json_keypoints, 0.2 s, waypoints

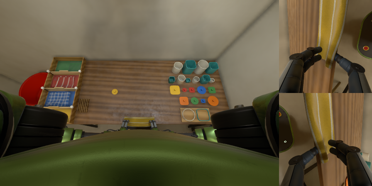R 183 -95 26, 71 17 -69, 70 0 72, 16, tips 0 -17 145, 12 15 147, -12 17 147. L 185 101 27, 71 -18 -69, -70 0 -72, 22, tips 0 22 145, 12 -17 147, -12 -17 147. Base. Head 0 69. Camera 87 0 963, 36 0 -93, 0 -100 0
{"right": {"points": [98.0, -115.4, 108.4, 170.5, -95.1, 13.1, 195.6, -95.1, 39.1], "thumb": [0.0, -17.3, 145.4], "index": [11.5, 15.0, 146.9], "middle": [-11.5, 16.9, 146.8]}, "left": {"points": [100.4, 121.9, 109.5, 170.5, 100.9, 12.1, 199.5, 100.8, 42.0], "thumb": [0.0, 22.0, 145.3], "index": [11.5, -16.7, 146.5], "middle": [-11.5, -16.9, 146.5]}, "base": [0.0, 0.0, 0.000], "head": [0.000, 1.200]}

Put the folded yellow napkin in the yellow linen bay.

{"right": {"points": [95.5, -115.3, 106.2, 171.1, -95.1, 14.2, 189.8, -95.1, 33.6], "thumb": [0.0, -12.3, 145.4], "index": [11.5, 9.0, 146.9], "middle": [-11.5, 11.9, 146.8]}, "left": {"points": [97.8, 121.9, 107.3, 169.2, 101.0, 11.2, 195.7, 100.8, 38.4], "thumb": [0.0, 22.7, 145.8], "index": [11.5, -11.7, 146.5], "middle": [-11.5, -11.9, 146.5]}, "base": [0.1, 0.1, 0.000], "head": [0.000, 1.199]}
